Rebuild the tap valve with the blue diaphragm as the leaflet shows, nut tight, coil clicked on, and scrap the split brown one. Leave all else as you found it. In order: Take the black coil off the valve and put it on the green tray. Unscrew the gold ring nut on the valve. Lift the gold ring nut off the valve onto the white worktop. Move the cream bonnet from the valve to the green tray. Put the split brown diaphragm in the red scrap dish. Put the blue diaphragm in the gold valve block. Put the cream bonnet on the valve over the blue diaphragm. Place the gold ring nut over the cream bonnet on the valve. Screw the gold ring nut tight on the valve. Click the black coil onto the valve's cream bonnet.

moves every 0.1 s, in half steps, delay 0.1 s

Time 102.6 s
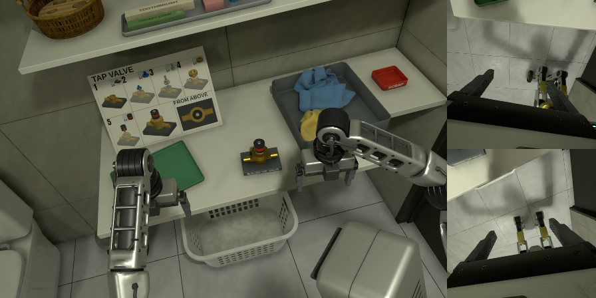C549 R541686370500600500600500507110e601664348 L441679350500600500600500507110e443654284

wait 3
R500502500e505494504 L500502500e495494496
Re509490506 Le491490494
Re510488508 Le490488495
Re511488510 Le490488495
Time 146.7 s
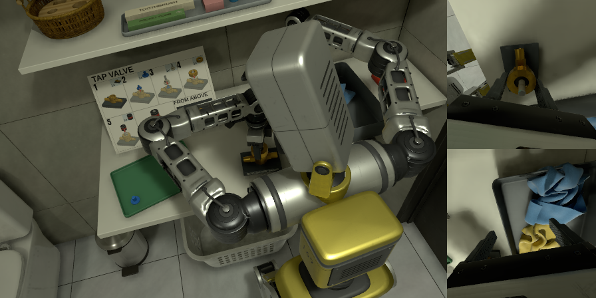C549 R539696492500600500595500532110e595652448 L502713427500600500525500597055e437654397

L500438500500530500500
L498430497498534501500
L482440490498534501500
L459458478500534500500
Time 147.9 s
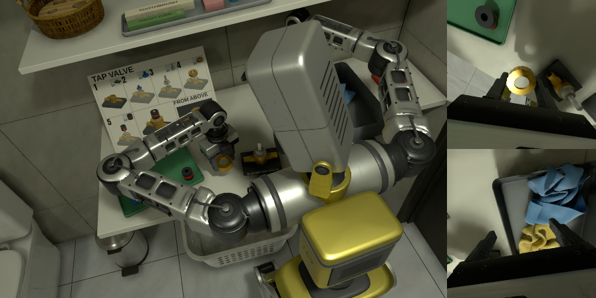C549 R539696492500600500595500532110e595652448 L472716413500600500584500554055e414661370

L500578500500534500500
L500562500500532500500
L500540500500522500500
L501522502501510502500
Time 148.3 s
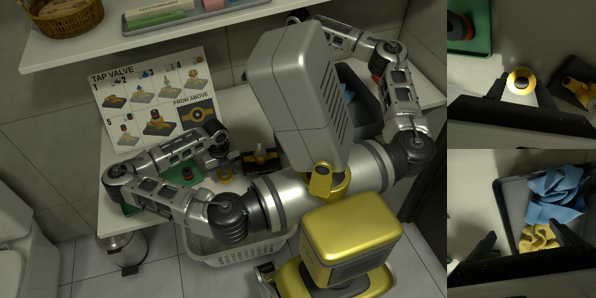C549 R539696492500600500595500532110e595652448 L472730413500600499594500535055e415667370

L501508502503504501500
L500502500
hold
hold
L500502500500500500516
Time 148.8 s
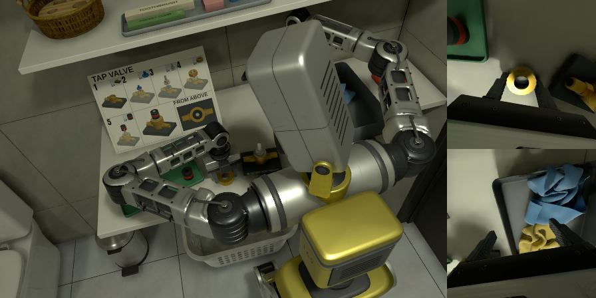C549 R539696492500600500595500532110e595652448 L472731414500600501595500532055e415668370

hold
hold
hold
L500490500
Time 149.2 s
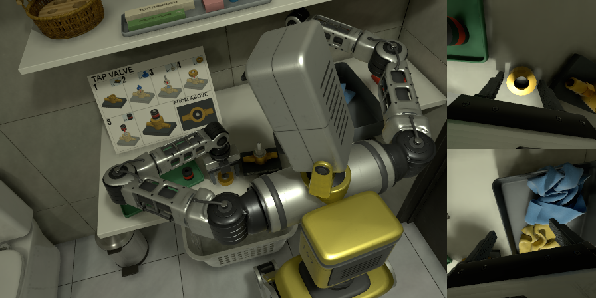C549 R539696492500600500595500532110e595652448 L472732414500600500595500532071e415668370

L500474500
L500450500
Re502500499 L500422500e499460498
L505406504e502452503
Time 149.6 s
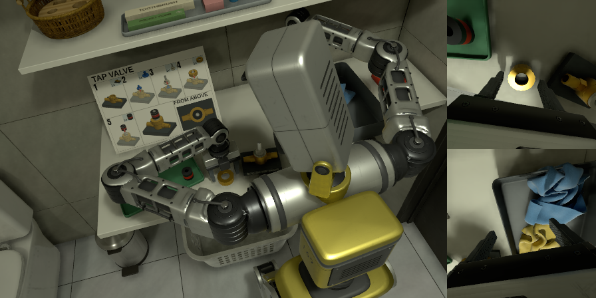C549 R539696492500600500595500532110e595652448 L472724413500600501595500532071e414663370

L514404508e508454514
L534418517e523460537
L560438529e539466563
L581454537497500499461e556466580
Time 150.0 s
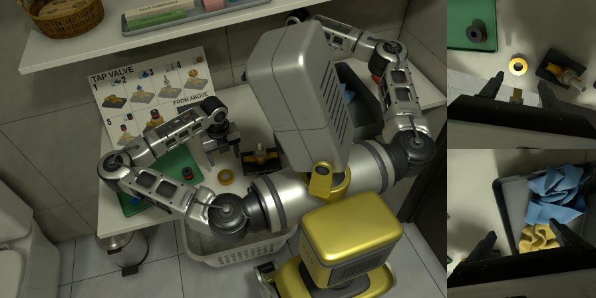C549 R539696492500600500595500532110e595652448 L476706415500600501595500532071e417656373

L591464541
L587474538
L579486536
L557504528
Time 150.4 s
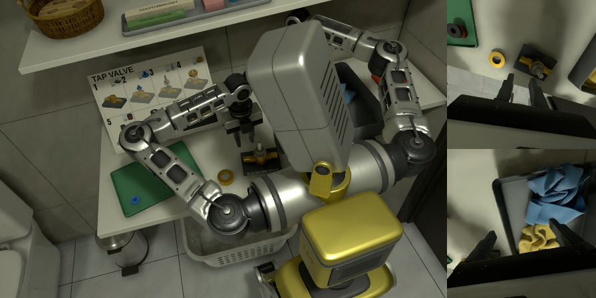C549 R539696492500600500595500532110e595652448 L496698424500600499595500532032e434649393

L529522517
L509526506
L501514502502500499500
hold
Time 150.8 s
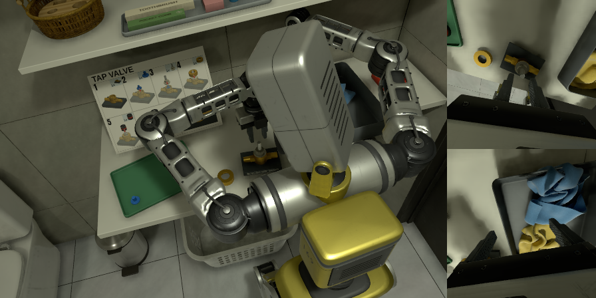C549 R539696492500600500595500532110e595652448 L502701428500600499595500532032e437651396

hold
hold
L500516500
L501532502
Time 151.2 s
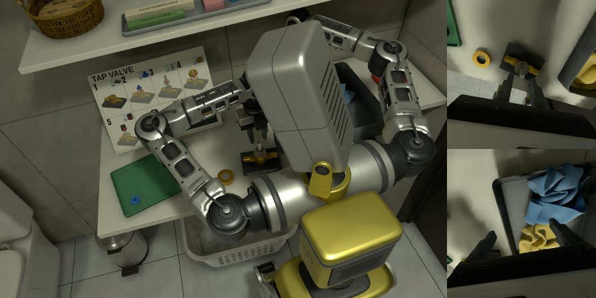C549 R539696492500600500595500532110e595652448 L502702428500600500595500532032e437652396

L500540500
L500540500
L498530501
L498518501
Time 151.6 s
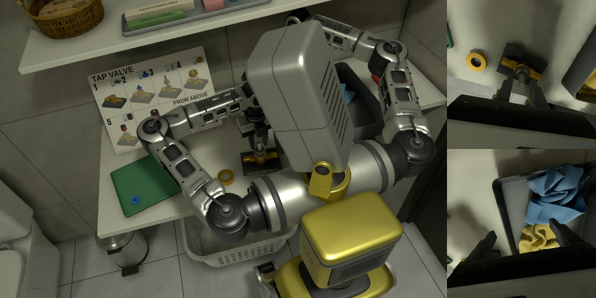C549 R539696492500600500595500532110e595652448 L502710428500600500595500532032e436656397

hold
L500502500
L500500500500500500468
hold
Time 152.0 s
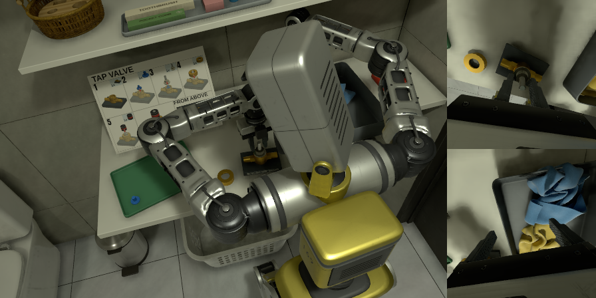C549 R539696492500600500595500532110e595652448 L502711428500600500595500532025e436656397

hold
hold
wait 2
L500492500
L498482501
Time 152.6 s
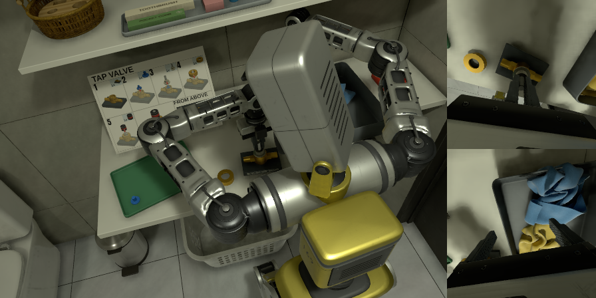C549 R539696492500600500595500532110e595652448 L502711428500600500595500532011e436656397

L498466501
L493454500
L463454501e478474476
R499500498500500500460 L430464505
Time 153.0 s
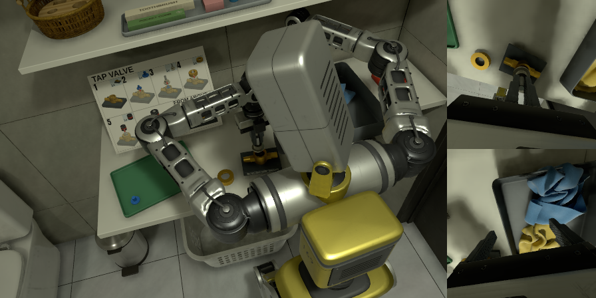C549 R539696492500600500595500532110e595652448 L498702428500600500595500532011e434652395

R491500485500500500460 L409486509
R481502469500500500460 L400504512
R471506450500500500460 L394510511
R460508431500500500464 L394508511
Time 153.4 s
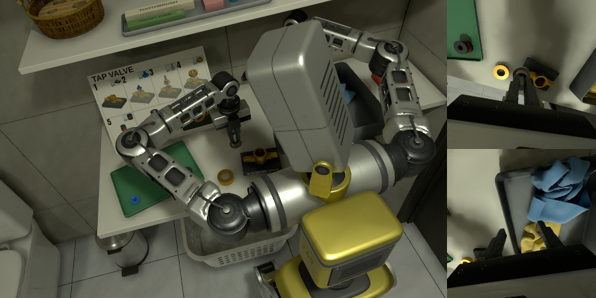C549 R535696486500600500595500532035e596652448 L477701430501600500595499532011e423654383

R454508418 L394510511
R449508414 L395514513e470508451
R448508412 L393512514e476506456
R448508412 L392508515e479504459
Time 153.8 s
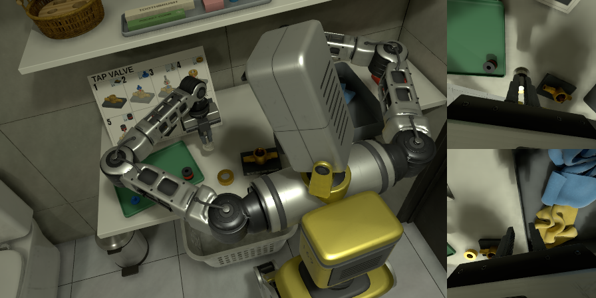C549 R526698470500600501595500532030e595652448 L457704433501600500595499532011e417656375

R449508414 L392512512
R449508414 L400522512
R449508414 L425546508
R449510414 L453566503501500502500
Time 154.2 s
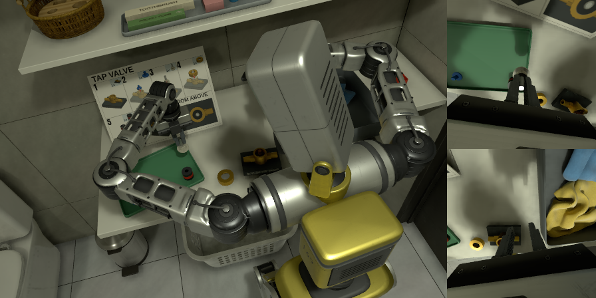C549 R514700449500600501595500532030e585652448 L434709436501600500595499532011e413659367

R449510414 L475570501
R452512414 L490560504
R461524428 L499542503
R471536450 L501524502
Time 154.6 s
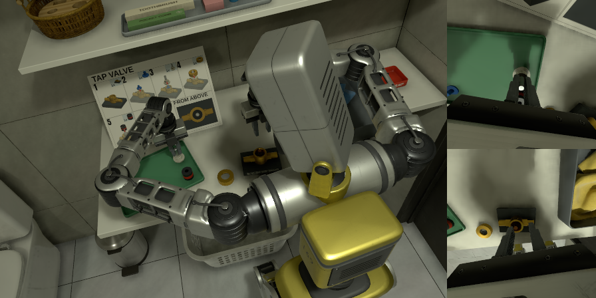C549 R504703431500600500595500532030e574652447 L430722436500600500595500532011e413664366

R485540472
R495536489
R501520497
R500506500
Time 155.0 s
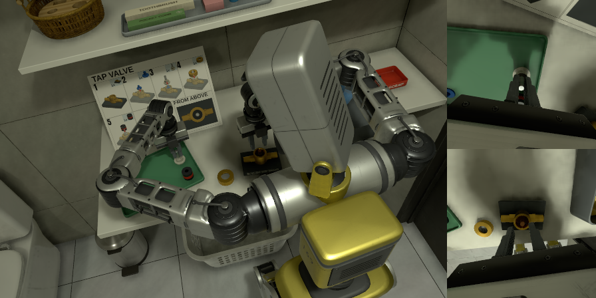C549 R502710428500600500595500532030e571656447 L430723436500600500595500532011e413665366

hold
hold
R503512501
R504524502
R504530502
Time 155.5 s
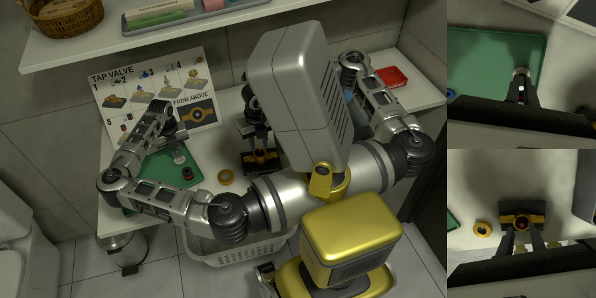C549 R502712428500600500595500532030e571656447 L430723436500600500595500532011e413665366

R503528501
R502520499
R500512500
hold
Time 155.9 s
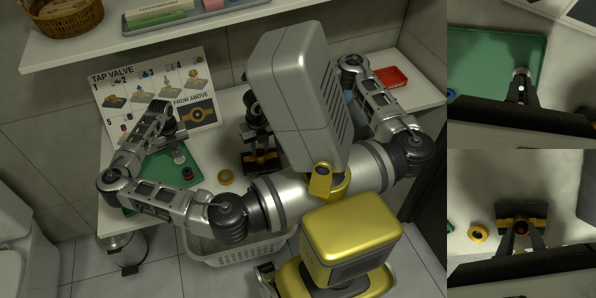C549 R502717428500600500595500532030e572659447 L430723436500600500595500532011e413665366

R499502498
R499500498500500500477 L500500500500500500521
hold
hold
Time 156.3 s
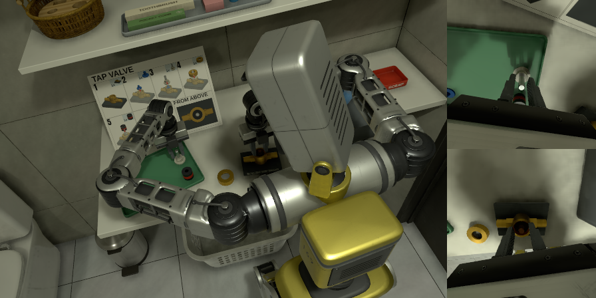C549 R502717428500600500595500532017e572660447 L430723436500600500595500532033e413665366

hold
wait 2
R500480500 L500482500
R501458502 L499462498
R508438505 L493438493
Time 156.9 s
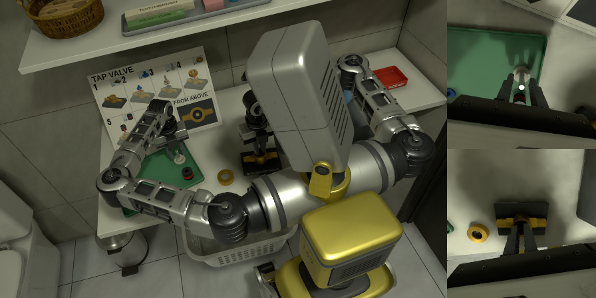C549 R502716428500600500595500532011e572659447 L430722436500600500595500532032e413664366

R519432512 L481428481e494470478
R544442529500504500500 L458446455e486476455
R566462546502508499500 L438478430500500500503
R579480557502514499500 L429496419
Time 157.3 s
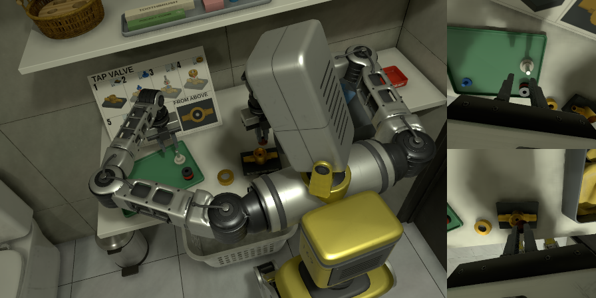C549 R509702432499600500595500530011e582652448 L424709429500600500595500532033e410660356

R584490561503518498500 L427500420500500500495
R589496560503520498500 L429500419
R592498561503522498500 L429502419
R593502563503522498500e588502483 L429506419
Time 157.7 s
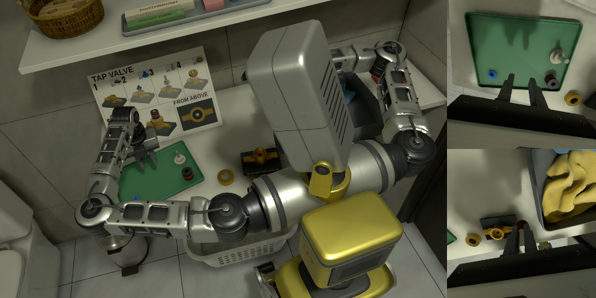C549 R525700444500600502598499519011e596652448 L410708414500600501595500532030e408661342

R593504563504520500500e587502477 L435512425
R592502561504520500500 L452534445
R593502560504520500500 L471554468
R594502565503522498500 L487554487
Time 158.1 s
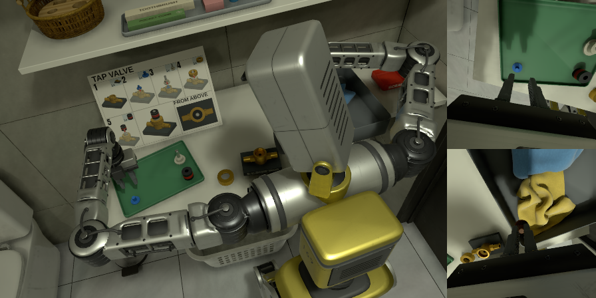C549 R545700457501600505600499503011e615654443 L397712399500600501595499532030e409663327

R595498566503522498500 L497542495
R594498565504520500500 L501522497
R591500564506520501500 L500508500
R593502563504520500500
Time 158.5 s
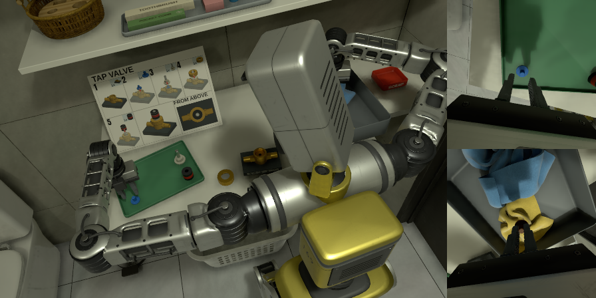C549 R568700472502600508599499486011e631657435 L395721397500600501595500532030e409665326

R593502563504520500500e532502476
R592500561504522500500e529498475
R590498562507522500500
R592500561507520500500
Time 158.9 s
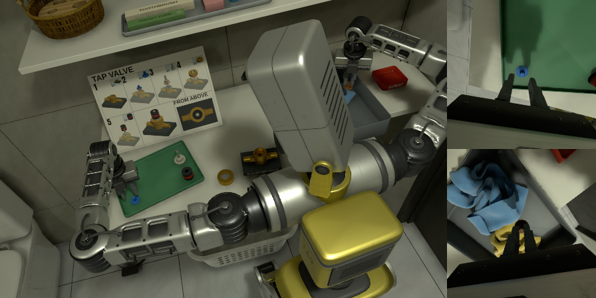C549 R588700486503599510595500470011e638657430 L395721397500600500595500532030e409665326

R593500560506520501500
R590500559506520501500
R589500558504520500500
R592500561504520500500
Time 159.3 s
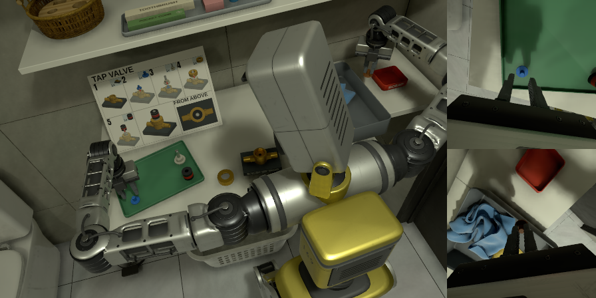C549 R608700499504599513590503456011e639658429 L395721397500600501595500532030e409665326

R591504564506520501500
R582516560506516501500
R568532550504510500500
R541554529502506499500
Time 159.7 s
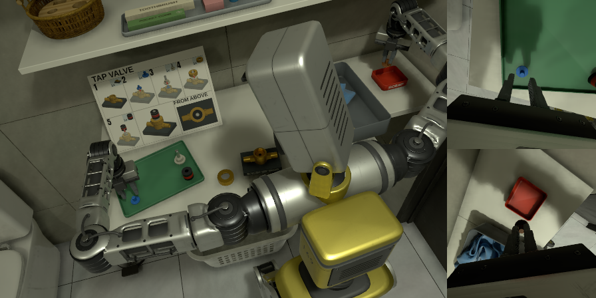C549 R625702510504599515584505445011e636659432 L395721397500600501595500532030e409665326

R515568512502502499500
R499562503
R497548499
R497526499
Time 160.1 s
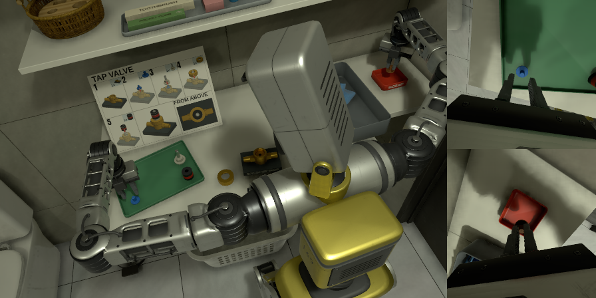C549 R631714514505599516582505443011e634663433 L395721397500600501595500532030e409665326

hold
hold
hold
hold
R504512510 L501512502
